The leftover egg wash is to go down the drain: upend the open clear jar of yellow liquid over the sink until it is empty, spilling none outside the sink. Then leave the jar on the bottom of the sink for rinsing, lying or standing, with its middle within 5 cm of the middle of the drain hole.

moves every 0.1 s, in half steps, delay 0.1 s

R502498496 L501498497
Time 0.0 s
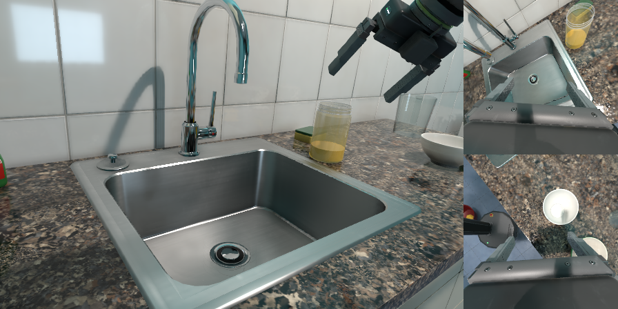C520 R684513439458591502497496600110e716491371 L556512392464578551593534515110e522453317

L502498499503496498500
L503498501507490495500
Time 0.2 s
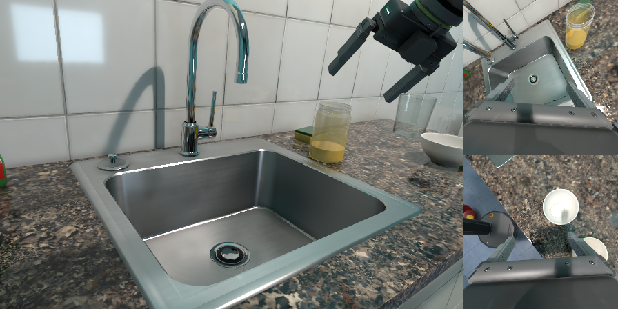C520 R684513439458591502497496600110e716491371 L556512392464578551593533515110e522452318

L503498505512480489500
L505498511519468482500
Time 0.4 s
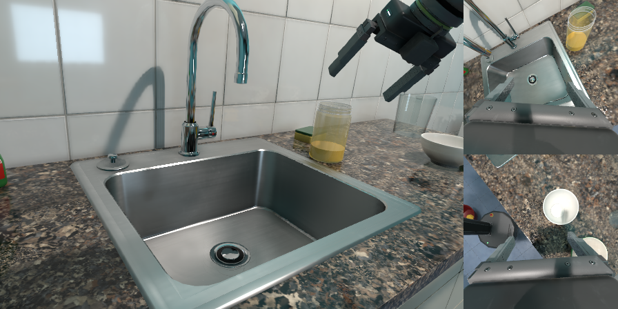C520 R684513439458591502497496600110e715491371 L556512392463578551593530521110e522455317

L506498515526458477500
L505500518528452473500
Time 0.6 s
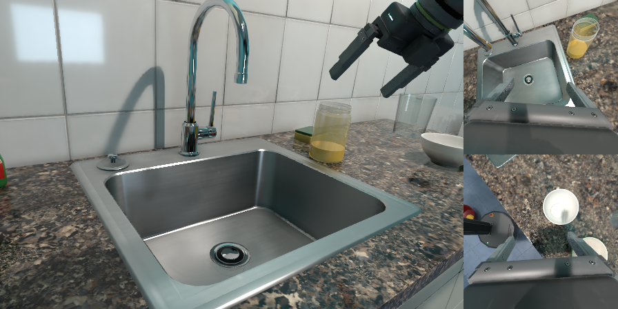C520 R684513439458591502497496600110e715491371 L556512394462576552591520537110e523460316

L506500520530452472500
L509500520530452472500
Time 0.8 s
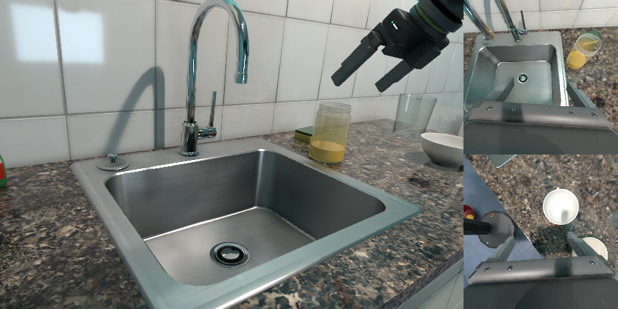C520 R684513439458591502497496600110e715491371 L557512397460575553584505555110e526468316

L508500519528452471500
L508500519528452471500
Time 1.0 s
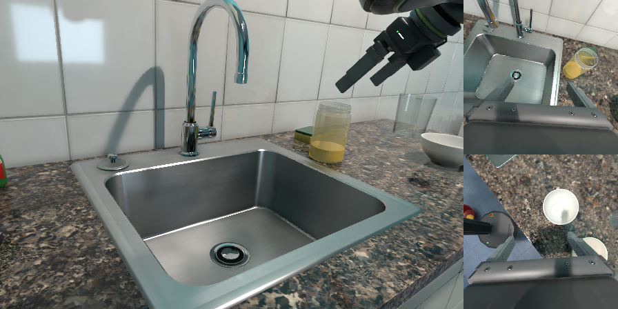C520 R684513439459591502497496600110e715491371 L558512399459574554572490569110e530477316

L509500520528452471500
L510500522527454469500
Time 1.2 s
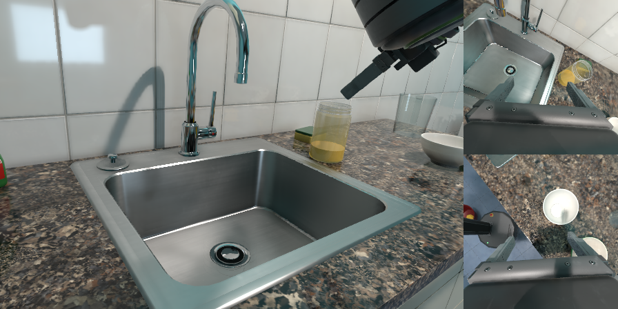C520 R684513439459591502497496600110e715491371 L559513402458573554555474579110e533483318

L510500522527454469500
L511502524529454468500
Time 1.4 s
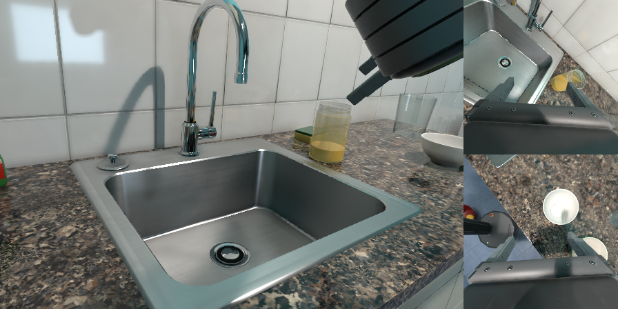C520 R684513439459591502497496600110e715491371 L560513404457573553537460584110e537488320

L513502523529454468500
L513502523527454469500
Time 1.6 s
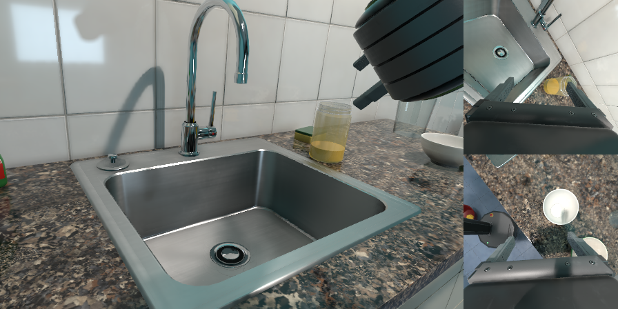C520 R684513439459591502497496600110e715491371 L561514407457572554515447584110e540493322

L513504525526454467500
L514504527526454467500
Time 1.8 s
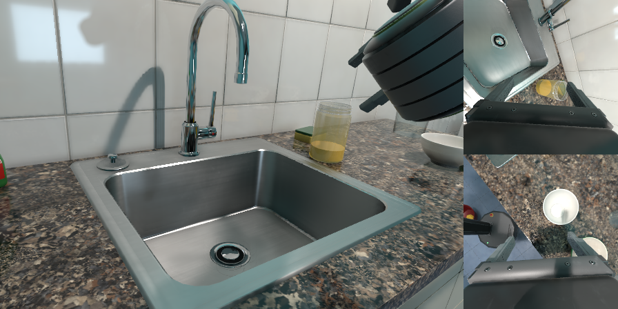C520 R684513439459591502497496600110e715491371 L562514410456573553493439579110e544498325

L514504527526454467500
L514504527527454465500
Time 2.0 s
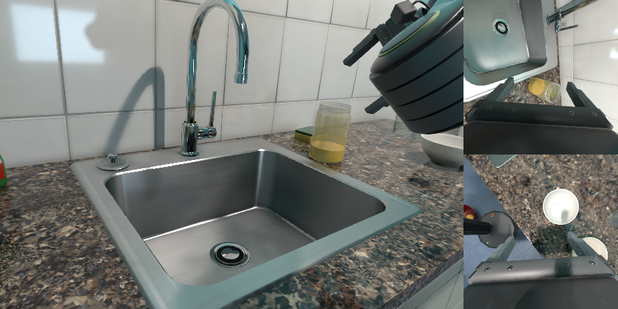C520 R684513439459591502497496600110e715491371 L563515413456573552477435572110e548501328

L515504529527454465500
L516506530525454466500
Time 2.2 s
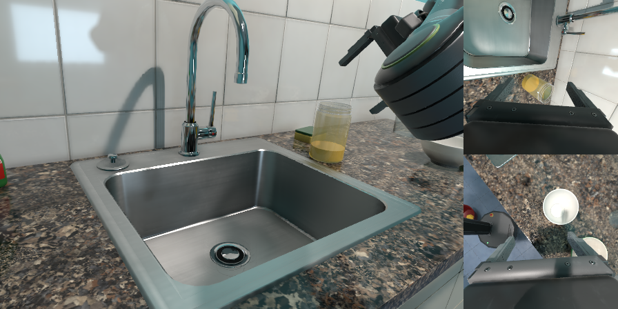C520 R684513439458591502497496600110e715491371 L565516417457574552451433555110e551503331

L516506530522454465500
L519506531522454465500
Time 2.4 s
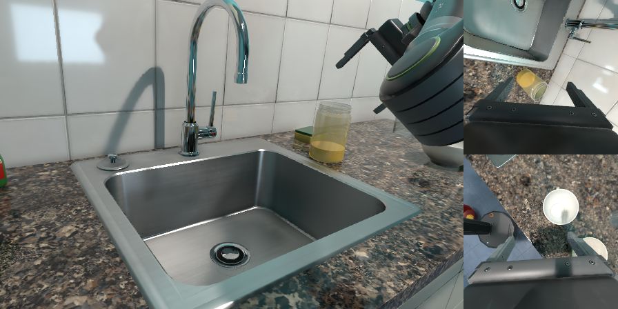C520 R684513439459591502497496600110e715491371 L566516420458575551437435543110e555506335

L520506532524452464500
L520506532524452464500
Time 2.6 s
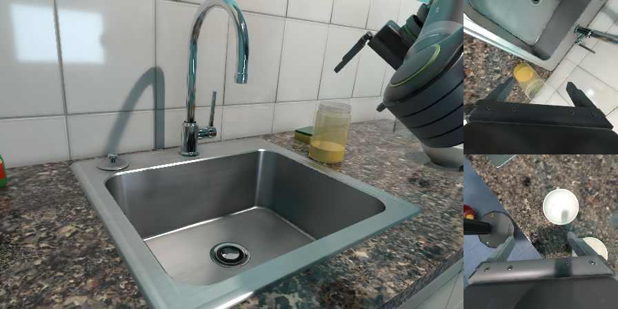C520 R684513439459591502497496600110e715491371 L568517424459576550422442525110e558507339

L520506532521454464500
L519506535519454465500
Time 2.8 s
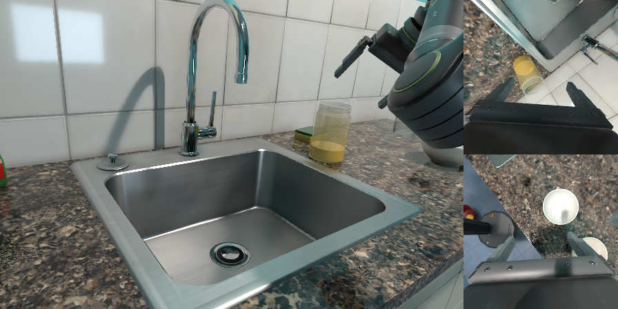C520 R684513439459591502497496600110e715492371 L571519429461578549410456500110e561508343

L521506537519452465500
L522506536518452463500
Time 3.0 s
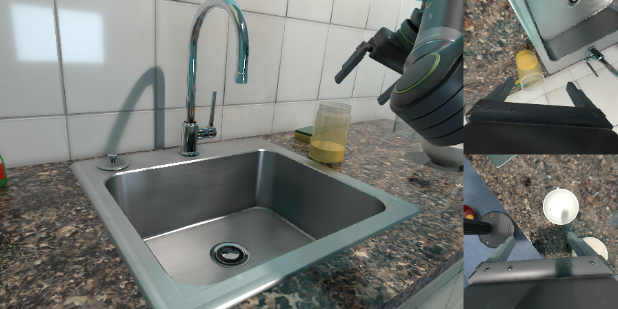C520 R684513439459591502497496600110e715492371 L573520433464580547407469480110e564509347

L522506531516458467500
L519504528514464471500
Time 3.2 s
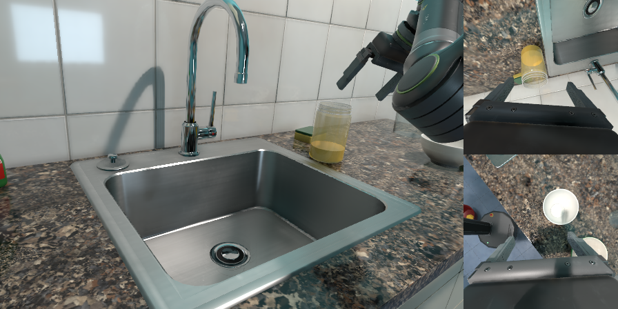C520 R684513439459591502497496600110e715492371 L575521437466582546409484462110e567509351

L514502520510472479500
L508500512505482487500
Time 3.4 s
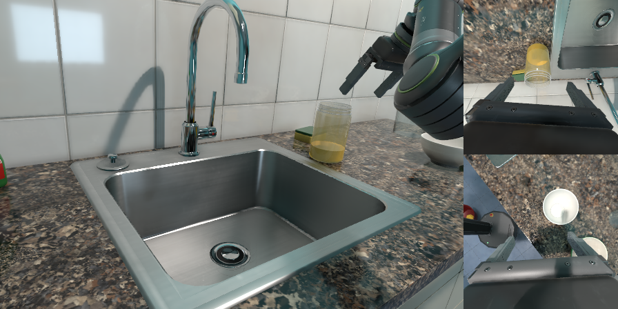C520 R684513439458591502497496600110e715492371 L577521440469583546414495450110e569509354

L505500504503492493500
hold
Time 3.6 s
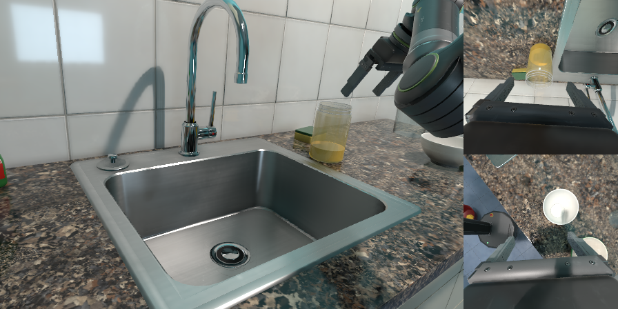C520 R684513439458591502497496600110e715492371 L578522442470584545417499445110e570508356

hold
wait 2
L505496497
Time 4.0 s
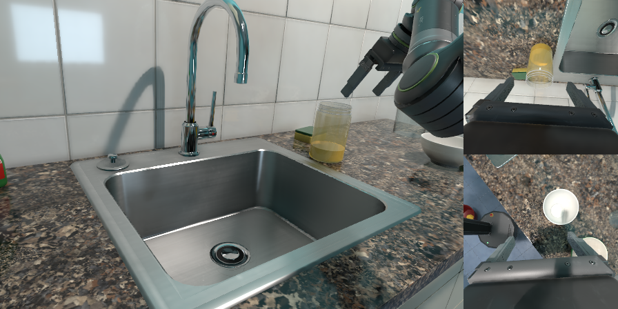C520 R684513439458591502497496600110e715492371 L578522442470584545417500445110e570508356

L504496495
hold
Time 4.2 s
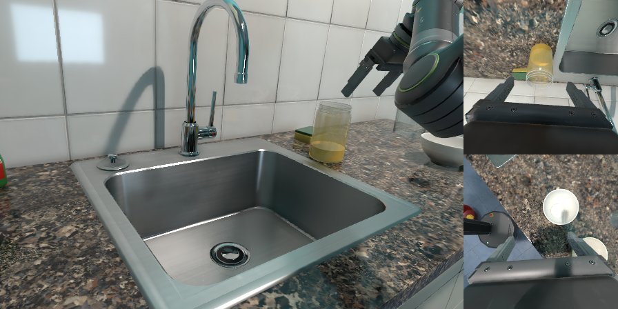C520 R684513439458591502497496600110e715492371 L578521442470584545417500445110e570508356

hold
hold
L496510505503500501500
